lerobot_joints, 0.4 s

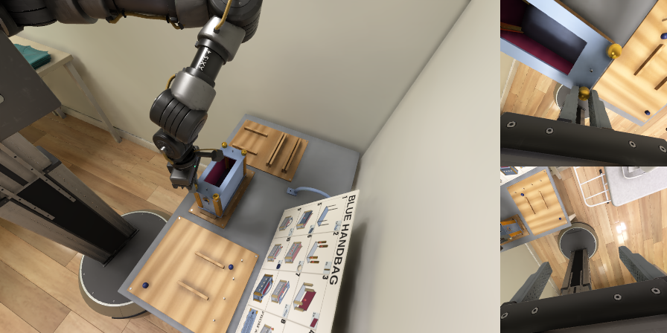R joints 136 27 -95 137 -68 39 -154, 336 -154 516, 0 0 -100, 0 -100 0, 110. L joints 89 36 -127 126 -59 -22 -160, 364 261 151, 0 0 -100, 44 -90 1, 18. Torso joints 860. Camera 676 56 735, -29 50 -82, 85 53 2
{"right_j1.pos": 136.3, "right_j2.pos": 26.9, "right_j3.pos": -95.1, "right_j4.pos": 136.8, "right_j5.pos": -68.1, "right_j6.pos": 39.4, "right_j7.pos": -154.0, "right_grip.pos": 100, "left_j1.pos": 88.6, "left_j2.pos": 36.5, "left_j3.pos": -126.5, "left_j4.pos": 126.5, "left_j5.pos": -58.7, "left_j6.pos": -22.3, "left_j7.pos": -160.0, "left_grip.pos": 16, "t1.pos": 860.3}

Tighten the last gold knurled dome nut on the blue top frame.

{"right_j1.pos": 136.2, "right_j2.pos": 26.9, "right_j3.pos": -95.1, "right_j4.pos": 136.9, "right_j5.pos": -68.0, "right_j6.pos": 39.2, "right_j7.pos": -153.9, "right_grip.pos": 100, "left_j1.pos": 87.9, "left_j2.pos": 36.8, "left_j3.pos": -125.6, "left_j4.pos": 126.0, "left_j5.pos": -59.5, "left_j6.pos": -22.4, "left_j7.pos": -119.5, "left_grip.pos": 29, "t1.pos": 861.5}
